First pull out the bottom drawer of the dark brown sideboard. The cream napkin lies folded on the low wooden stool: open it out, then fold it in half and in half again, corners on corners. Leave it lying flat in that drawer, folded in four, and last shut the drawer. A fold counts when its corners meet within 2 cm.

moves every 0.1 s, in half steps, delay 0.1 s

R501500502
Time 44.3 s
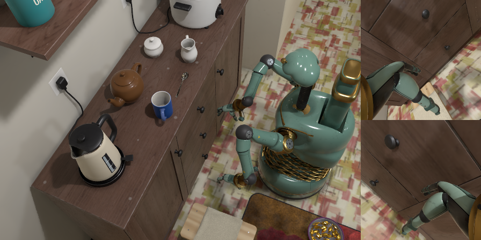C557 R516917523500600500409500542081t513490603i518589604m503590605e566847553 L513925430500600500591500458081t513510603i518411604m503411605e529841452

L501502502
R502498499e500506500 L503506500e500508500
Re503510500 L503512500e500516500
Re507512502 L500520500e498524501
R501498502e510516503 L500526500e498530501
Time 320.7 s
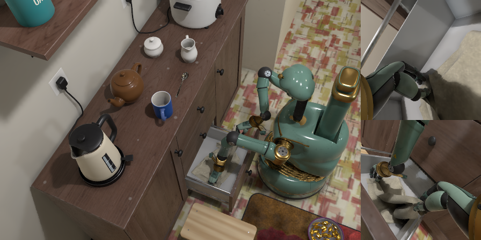C557 R533944508484597485402486516000t512534606i517541605m502539606e566872556 L494989457506599490554505584021t513478604i518445605m504444605e521895476

Lt500498501
hold
Lt500498500
Lt500498500
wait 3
L503498500493496508500t499499500
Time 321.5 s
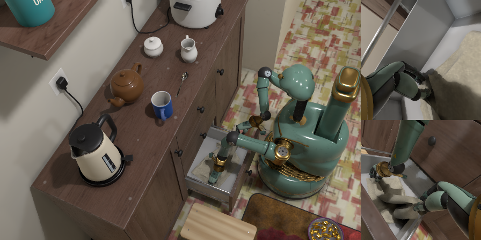C557 R533944508484597485402486516000t512534606i517541605m502539606e566872556 L494989457506599490554505584022t513478604i518444606m503443605e521895476

L505496503488490514500
L507496502486488518500t499500500
L507496502486486518500t500501500
L506498501493480513500
L506498501500474510500
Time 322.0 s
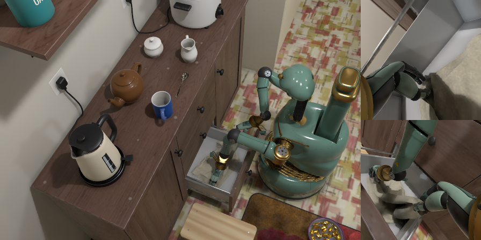C557 R533944508484597485402486516000t512534606i517541605m502539606e566872556 L495988457495598481545519587021t512477604i518444606m503443605e523898482

L504498499502472509500
L507500499502472509500
L507500499502472509500e499510498
L506498501505472509500
L504500499512476506500
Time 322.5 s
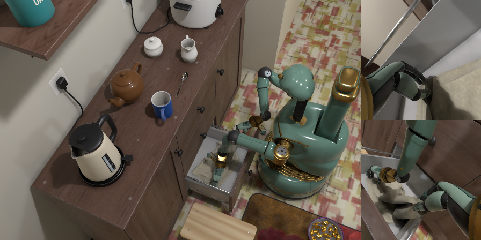C557 R533944508484597485402486516000t512534606i517541605m502539606e566872556 L496988457492598480520521596022t512478604i518444606m503443605e523900481

L503502498520480502500
L503502498521482501500
L503502498521482501500
L503500498514490502500
hold
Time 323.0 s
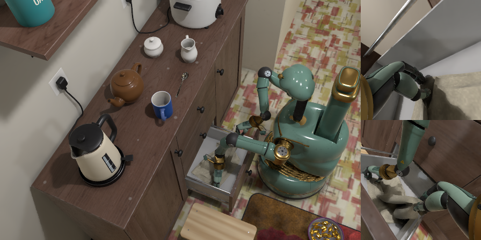C557 R533944508484597485402486516000t512534606i517541605m502539606e566872556 L497989457491599495500505600022t512478604i518444606m503443605e520897475

L500498500500500500500
hold
hold
R495506491501500492500 L498490501
R489510483500500484500 L497480502
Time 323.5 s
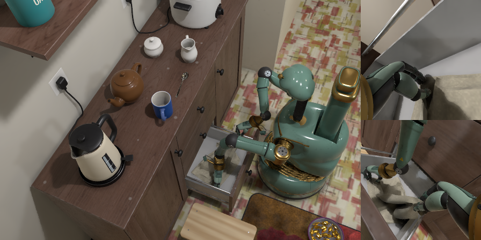C557 R533944508484597485402486516000t512534606i517541605m502539606e566872556 L497989457491600497499503600022t512478604i518444606m503443605e520896474

R487514477498500481500 L492478503501492502500
R486516476498502481500 L488482504501484502500
R485520478500502480500 L487488506504478502500
R486522483498500478500 L486492508505474503500
R488526484497500480500 L485496510505472503500
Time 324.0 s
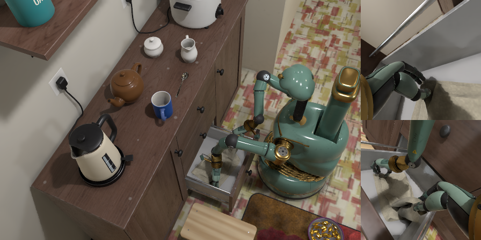C557 R529948502501599485401503517000t512534606i517541605m502539606e564874551 L494984459491600498488501599022t512478604i518444606m503443605e519893471

R489528486498500481500 L485500510507472502500
R490524490499500483500 L485502507507476502500
R492518493499500488500 L489502506507482502500
L494500502504490502500
R500502500
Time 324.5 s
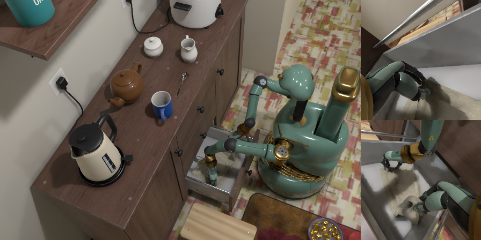C557 R527955499518597483404520517000t512534606i517541605m502539606e560880548 L490984461489599501466495594022t512478604i518444606m503443605e518897468

R501500502500502500500
hold
R502500499500500500500
hold
Lt500503500i500497500m500497500
